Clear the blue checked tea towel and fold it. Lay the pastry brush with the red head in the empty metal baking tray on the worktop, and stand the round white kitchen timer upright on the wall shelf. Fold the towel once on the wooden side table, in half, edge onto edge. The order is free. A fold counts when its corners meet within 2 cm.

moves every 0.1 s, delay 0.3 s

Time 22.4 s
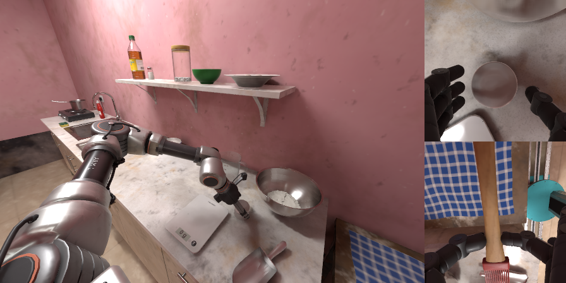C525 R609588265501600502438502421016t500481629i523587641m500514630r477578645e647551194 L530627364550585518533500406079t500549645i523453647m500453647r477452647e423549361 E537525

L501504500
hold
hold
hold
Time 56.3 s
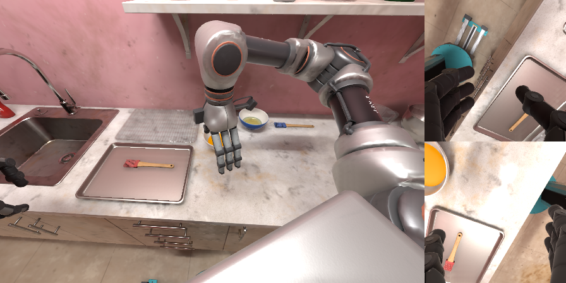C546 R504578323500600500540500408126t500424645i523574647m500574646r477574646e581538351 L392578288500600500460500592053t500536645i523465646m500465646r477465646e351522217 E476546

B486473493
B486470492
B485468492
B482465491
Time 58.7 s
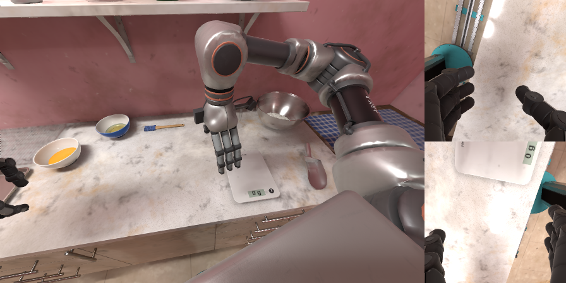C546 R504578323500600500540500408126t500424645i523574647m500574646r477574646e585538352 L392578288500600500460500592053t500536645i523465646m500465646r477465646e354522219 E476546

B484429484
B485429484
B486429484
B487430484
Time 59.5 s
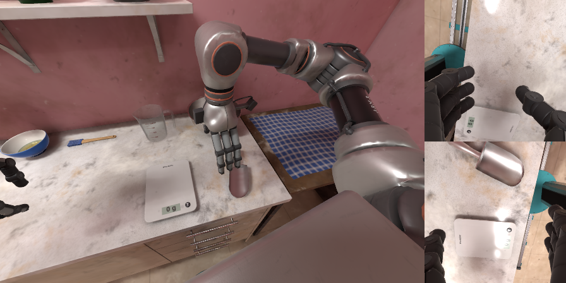C546 R503578323500600500540500408126t500424645i523574647m500574646r477574646e584538352 L392578288499600500460500592053t500536645i523465646m500465646r477465646e353521219 E476546

B493438486
B494440486
B494442487
B495445488
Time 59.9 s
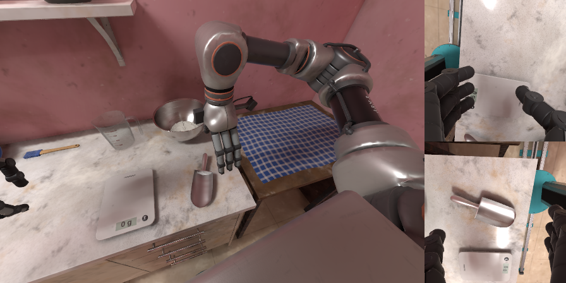C546 R503578323500600500540500408126t500424645i523574647m500574646r477574646e583538352 L392578288499600500460500592053t500536645i523465646m500465646r477465646e353521219 E476546

B496448488
B496451489
B497453490
B498456490
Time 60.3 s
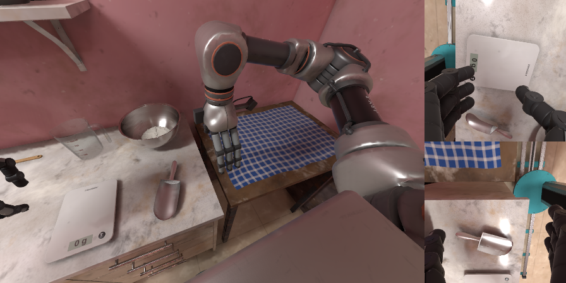C546 R503578323500600500540500408126t500424645i523574647m500574646r477574646e583538352 L392578288499600500460500592053t500536645i523465646m500465646r477465646e352521219 E476546

B498459490
B499463491
B499467493
B499470493
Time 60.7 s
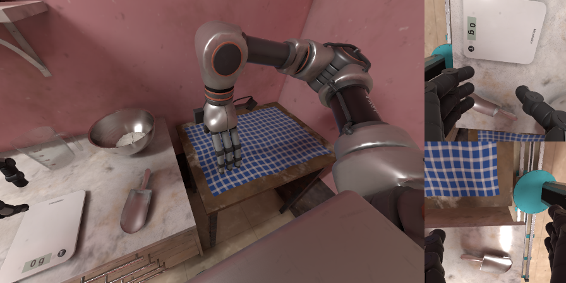C546 R503578323500600500540500408126t500424645i523574647m500574646r477574646e582538352 L392578288499600500460500592053t500536645i523465646m500465646r477465646e351521218 E476546

B500473494
B500477495
B500480496
B500484496
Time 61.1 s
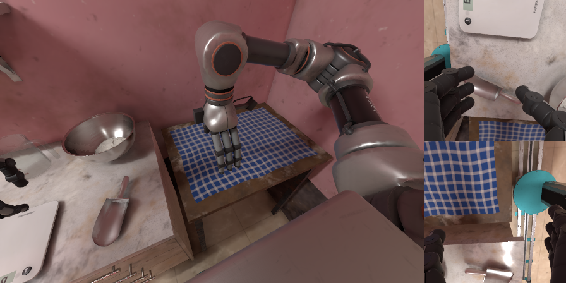C546 R503578323500600500540500408126t500424645i523574647m500574646r477574646e581538352 L392578288499600500460500592053t500536645i523465646m500465646r477465646e351521218 E476546

B500488497
B500492498
B500496499
hold
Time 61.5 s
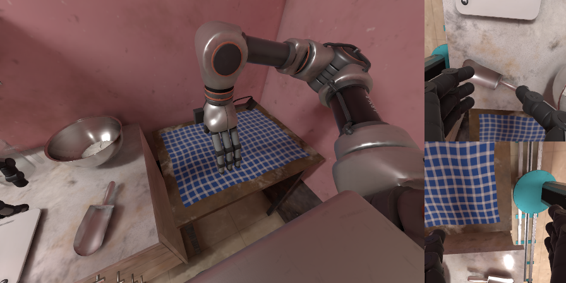C546 R503578323500600500540500408126t500424645i523574647m500574646r477574646e579538351 L392578288499600500460500592053t500536645i523465646m500465646r477465646e349521217 E476546

hold
hold
hold
hold
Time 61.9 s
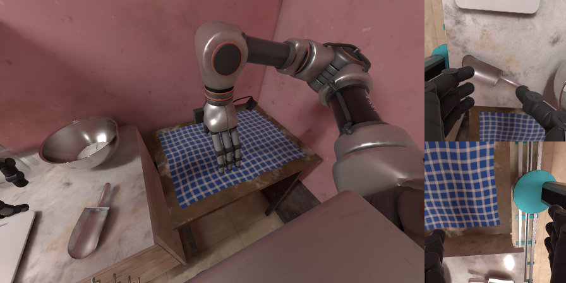C546 R503578323500600500540500408126t500424645i523574647m500574646r477574646e579538351 L392578288499600500460500592053t500536645i523465646m500465646r477465646e349521217 E476546

R508503509t500503500i500497500m500497500r500497500 L506503507
R516506519t500508500i500492500m500492500r500491500 L512506515
R525509529t500512500i500489500m500488500r500488500 L519508523
R531511536t500511500i500490499m500488500r500488500 L523510527
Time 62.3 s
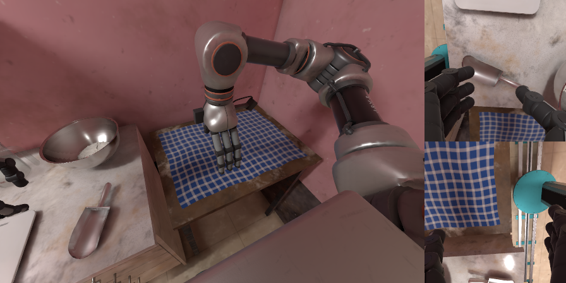C546 R504578324500600500540500408126t500424645i523574647m500574646r477574646e581539351 L393578289500600500460500592053t500536645i523465646m500465646r477465646e350521219 E476546

R534512538t500509500i500490500m500489500r500488500 L525511529
R533511537t500507500i500489500m500489500r500488500 L525511529e514492537
R532511537t500506500i500489500m500488500r500488500 L524511528e515493536
R532511537t500506500i500489500m500488500r500488500 L523511528e515497535
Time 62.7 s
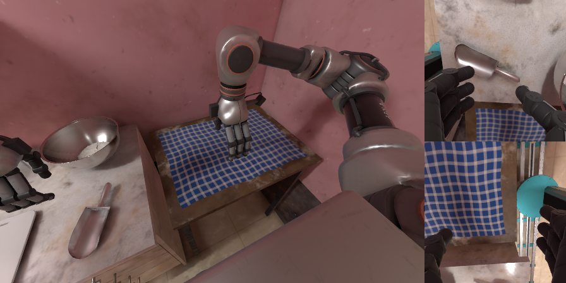C546 R513581335500600500540500408108t500435645i523563647m500561647r477562647e593543347 L400582297499600500460500592053t500536645i523465646m500465646r477465646e353519229 E476546

R532511537t500507499i500489500m500488500r500488500 L523511528e516499534
R532512537t500508499i500489500m500488500r500488500 L524512529e518501535
R532512537t500509500i500489500m500495500r500495500 L524511529e519502534
R532511537t500510500i500495500m500495500r500495500 L524511528e520503532
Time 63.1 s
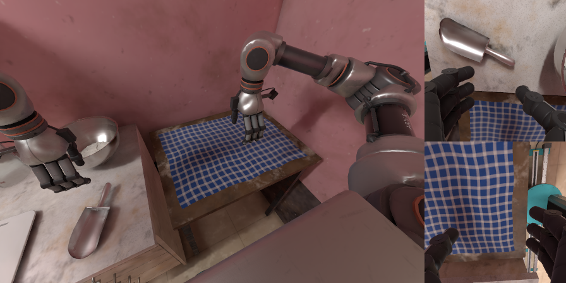C546 R530587354500600499540499408085t500444646i523548647m500546647r477545647e611548338 L412587312499600500460500592053t500536645i523465646m500465646r477465646e362516250 E476546

R531511537t500511500i500495500 L523511528e521504531
R531511537t500510500m500497500 L523511528
R532511538t500500499r500498500 L524512528
R532511538t500503499i500496499m500496499r500497499 L524512529
